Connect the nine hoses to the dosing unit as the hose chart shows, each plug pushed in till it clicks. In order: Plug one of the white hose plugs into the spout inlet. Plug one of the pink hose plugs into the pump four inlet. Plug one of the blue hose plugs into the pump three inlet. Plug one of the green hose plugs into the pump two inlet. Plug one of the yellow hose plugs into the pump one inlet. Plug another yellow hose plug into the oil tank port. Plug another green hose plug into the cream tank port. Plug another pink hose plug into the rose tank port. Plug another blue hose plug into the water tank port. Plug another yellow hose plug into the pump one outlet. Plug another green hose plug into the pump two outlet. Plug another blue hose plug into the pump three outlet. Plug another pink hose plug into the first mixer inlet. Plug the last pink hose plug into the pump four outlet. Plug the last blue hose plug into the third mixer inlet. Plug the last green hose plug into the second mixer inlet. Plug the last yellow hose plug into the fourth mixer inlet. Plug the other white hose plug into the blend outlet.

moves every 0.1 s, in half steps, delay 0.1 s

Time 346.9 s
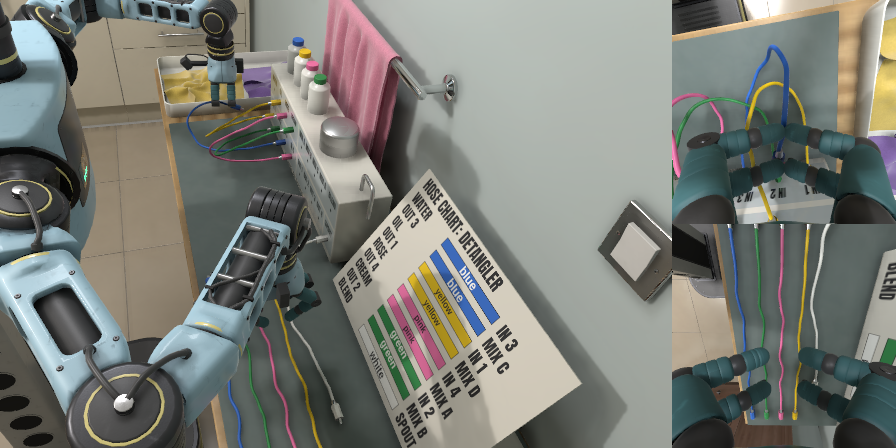C544 R493671372499600499594501534024t519480609i519520609m481520609r481480609e466616299 L448675524501600501488499599000t519508610i519493610m481493606r481508606e372618530

L454538401498546504500
L461546401498544504500
L470550406498542504500
L480552417499536502500
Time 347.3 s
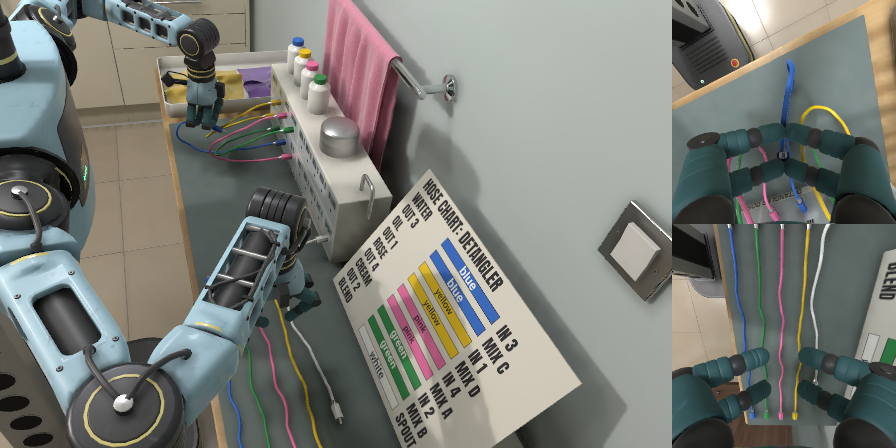C544 R493671372499600499594501534024t519480609i519520609m481520609r481480609e466616299 L440681508500600501514499599000t519508610i519493610m481493606r481508606e368616530

L488550428499530502500
L494548439499524502500
L497544450500520500500i500507496
L500540458498516499500
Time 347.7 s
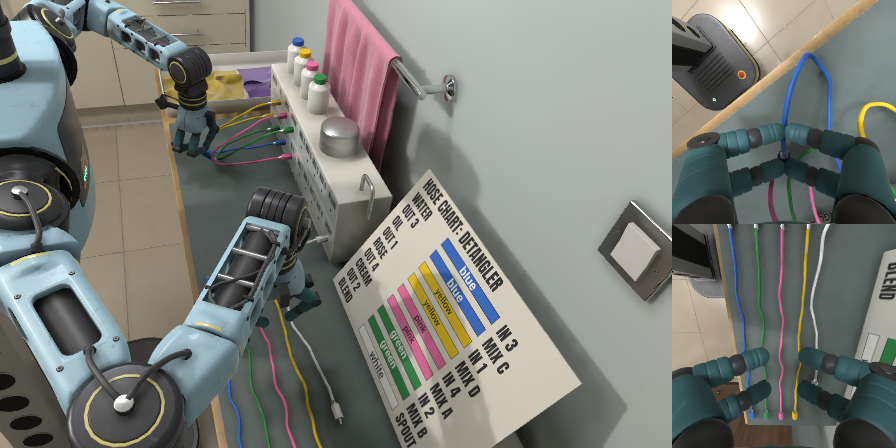C544 R493671372499600499594501534024t519480609i519520609m481520609r481480609e466616299 L438690495499600501533500594000t519508610i519493610m481493606r481508606e372623530

L501534465498512499500i500507495
L501530470500508500500
L501524474500506500500
L501516483
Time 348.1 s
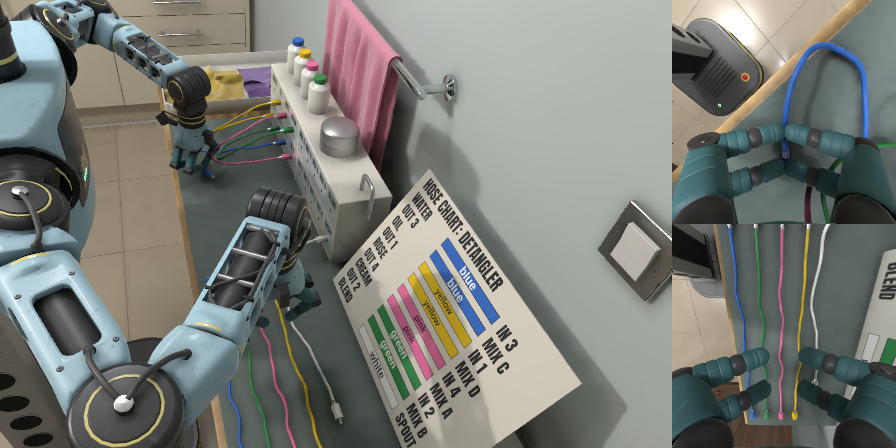C544 R493671372499600499594501534024t519480609i519520609m481520609r481480609e466616299 L438696488499600501541500591000t519508610i519493610m481493606r481508606e376629529

hold
L499502497501502498500r500499500
hold
hold
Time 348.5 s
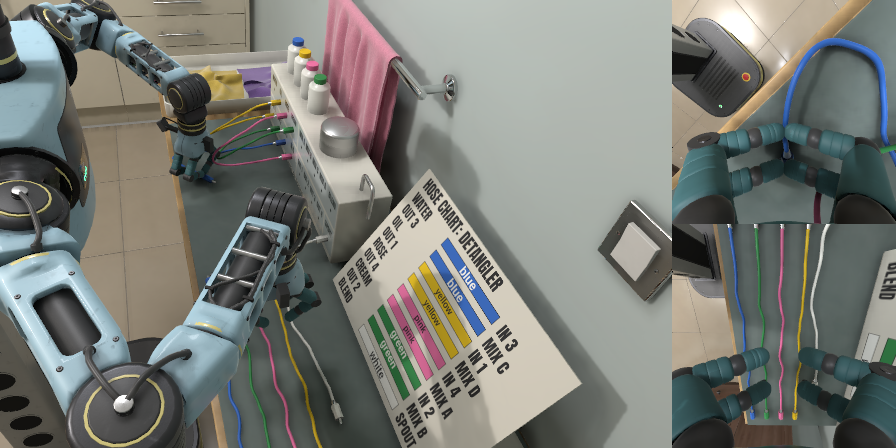C544 R493671372499600499594501534024t519480609i519520609m481520609r481480609e466616299 L439698486499600501542500591000t519508610i519493610m481493606r481507606e377631528

hold
hold
hold
Lt500497497i500505496m500499500r500501501
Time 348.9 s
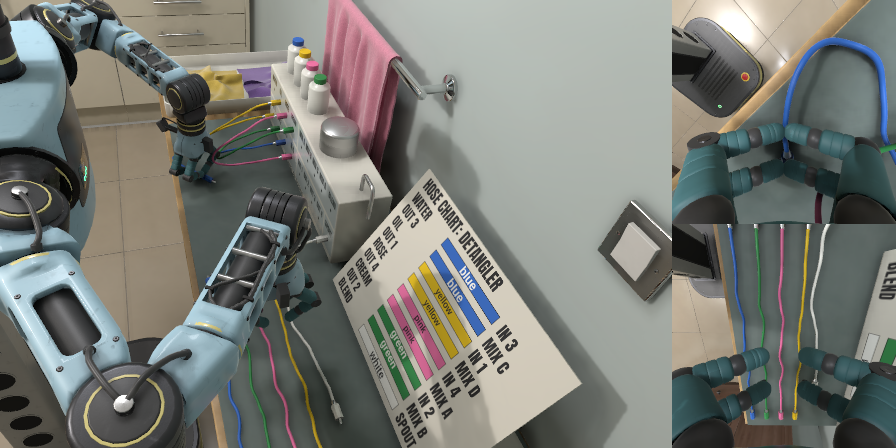C544 R493671372499600499594501534024t519480609i519520609m481520609r481480609e466616299 L439698486499600501543499590000t519508610i519493610m481493606r481507606e377631528

Lt500503498i500497498m500494502r500506502
Lt500510499i500490499m500489503r500511503
Lt500511500i500488500m500489503r500512504
Lt500509500i500489500r500510502
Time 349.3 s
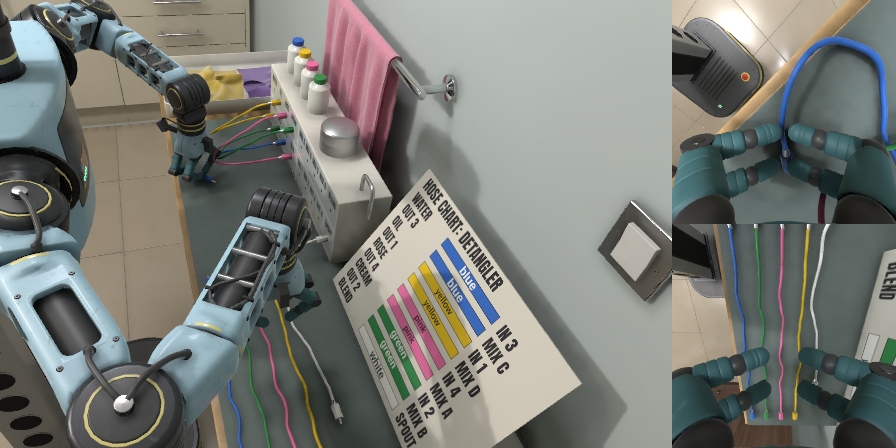C544 R493671372499600499594501534024t519480609i519520609m481520609r481480609e466616299 L439698486499600501543499590009t519514609i519488609m481486608r481513607e377631528

Lt500504500i500494500r500505501
Lm500498500
hold
hold
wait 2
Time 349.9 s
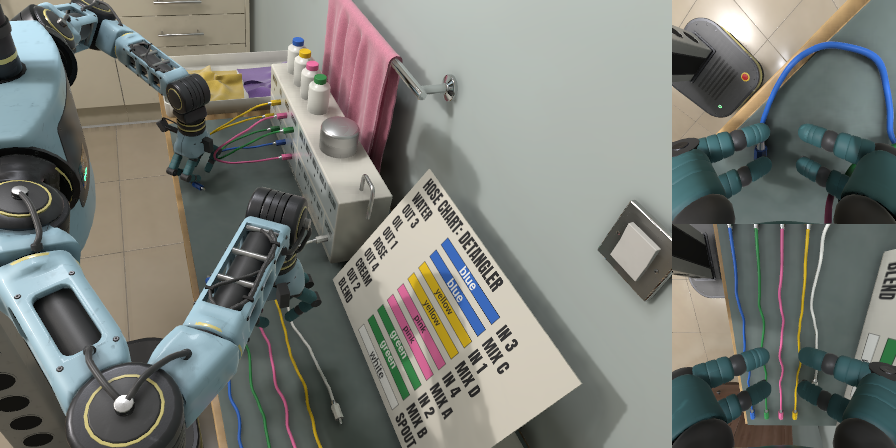C544 R493671372499600499594501534024t519480609i519520609m481520609r481480609e466616299 L439698486499600501543499590023t519520609i519480609m481480609r481520609e377631528

L497490501
L495482497
L484482483499504502500
L473488469497506501500
L474496470
